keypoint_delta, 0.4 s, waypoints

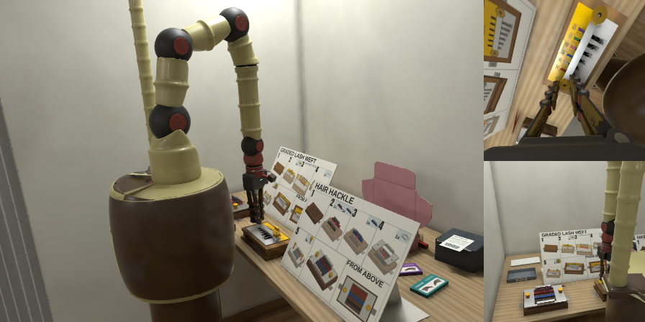R 12 576 1366, 0 100 0, -63 0 -77, 23. Base. Camera 662, -2 25 97, 100 9 0

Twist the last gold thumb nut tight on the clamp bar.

R500501500492499467506499536 B500500500
